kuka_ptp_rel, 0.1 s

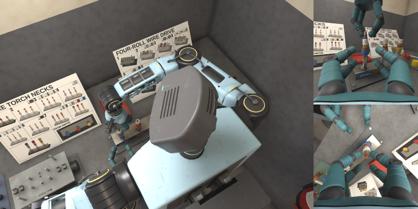R joints 87 -3 -95 88 -93 85 -134, 367 111 180, 0 0 -100, 70 71 0, 18, tips 18 -17 131, 19 17 131, -19 17 131, -19 -17 131. L joints 29 55 -121 111 -101 -92 -140, 290 151 120, 90 -38 22, -39 -92 0, 42, tips 19 29 131, 19 -30 132, -19 -29 131, -19 29 131. Torso joints 783. Base. Camera -88 165 1079, 45 -23 -86, -49 -87 -2

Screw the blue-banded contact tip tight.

R: PTP_REL {A1 0.04, A2 -0.35, A3 -0.03, A4 -0.55, A5 0.13, A6 -0.03, A7 -4.64}
R: GRIP(18.1)
L: GRIP(41.9)
